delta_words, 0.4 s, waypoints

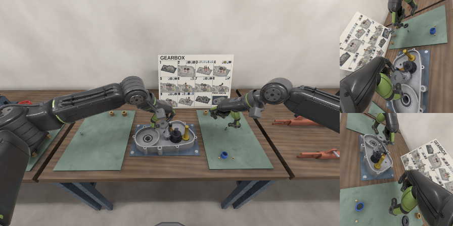R 216 417 384, 0 100 0, -77 0 64, 30, tips 15 16 107, 16 78 107, 6 43 74, -10 40 66, -21 39 59. L -30 422 377, -8 100 -3, -75 -8 -65, 22, tips 17 -21 107, 17 -71 108, 6 -45 64, -10 -43 57, -22 -41 52. Base. Head 0 43. Camera 536, 0 68 73, 100 0 0

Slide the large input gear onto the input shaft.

R right 0 open 1t500500500i500500500m500500500r500500500l500500500 L right 18 down 9 away 3 tipaway 0 close 15t500498499i501505499m500500500r500500500l501501501 B500500500 E501500
